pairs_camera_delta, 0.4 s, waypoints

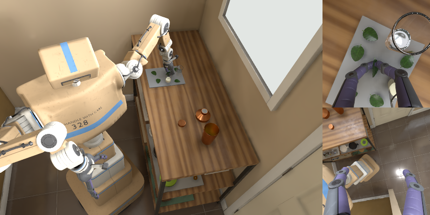R -229 257 922, 22 49 84, -9 87 -48, 126, tips 0 -74 146, 0 74 147. L 60 -245 1763, 12 45 88, 63 65 -42, 0, tips 0 6 145, 0 -8 146. Base. Camera 2182, 7 -59 -81

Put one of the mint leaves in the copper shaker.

R: position x=+0 y=+0 z=+0 rotation rx=+0.0 ry=+0.1 rz=+0.0 | L: position x=+0 y=-1 z=-1 rotation rx=+0.0 ry=+0.0 rz=+0.0 thumb thumb_x=+0 thumb_y=-9 thumb_z=-4 index index_x=+0 index_y=+13 index_z=-6 | base forward=+0 left=+0 turn_left=+0.0
